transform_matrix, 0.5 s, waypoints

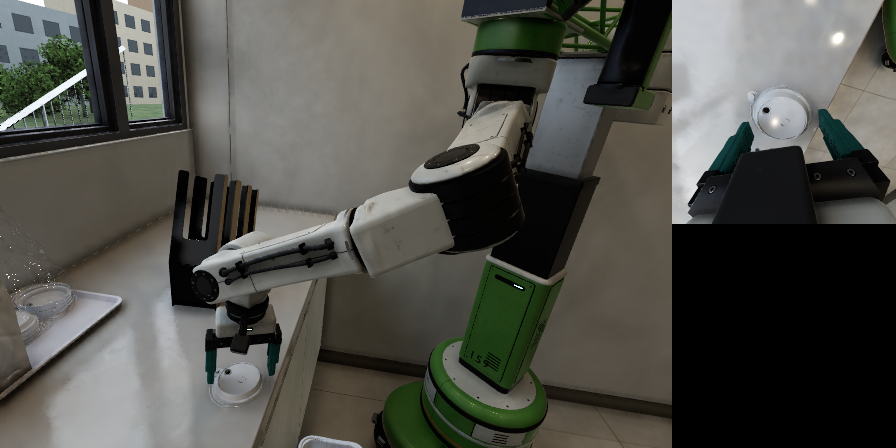R 798 -112 37, 7 -3 -100, -94 33 -7, 94. Camera 979 326 512, -60 -71 -37, -78 61 9
matrix: -0.326 -0.943 0.069 0.798 -0.945 0.325 -0.026 -0.112 0.002 -0.073 -0.997 0.037; gripper: 0.094

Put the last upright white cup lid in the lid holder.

matrix: -0.333 -0.940 0.068 0.797 -0.943 0.332 -0.027 -0.110 0.003 -0.073 -0.997 0.012
